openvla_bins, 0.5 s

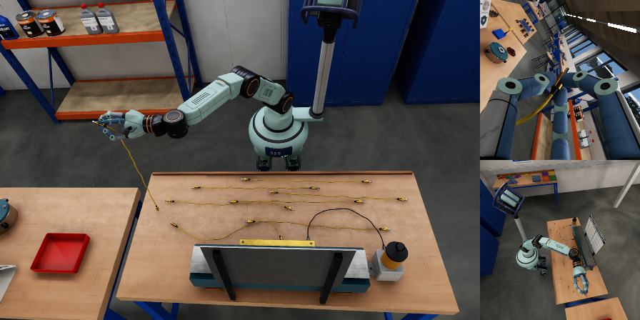R -463 -121 1087, -100 -1 9, 2 -99 14, 10, tips 0 -14 146, 9 5 145, -12 8 146. Base. Camera 1310, -10 -62 -78

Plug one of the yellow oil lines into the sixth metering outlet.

128 128 128 128 128 128 0 128 128 128 128 128 128 128 128 128 128 128 128
